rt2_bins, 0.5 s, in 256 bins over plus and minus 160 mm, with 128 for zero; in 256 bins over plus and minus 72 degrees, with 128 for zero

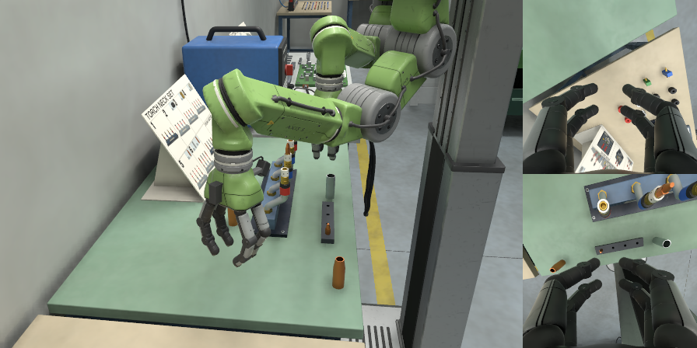R 218 120 225, 0 0 -100, -17 -99 0, 26, tips 19 -21 147, 18 21 146, -18 21 147, -18 -21 146. L 370 486 201, 4 7 -100, -86 50 0, 34, tips 18 25 147, 18 -25 146, -18 -25 146, -18 25 146. Base. Camera 230 1089 652, 13 -88 -45, -99 -13 -3

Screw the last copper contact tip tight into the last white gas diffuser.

0 121 135 113 128 128 189 203 128 128 128 128 128 128 128 128 128 128 128 128 128 128 128 128 128 128 186 128 128 128 128 128 128 128 128 128 128 128 128 128 128 128
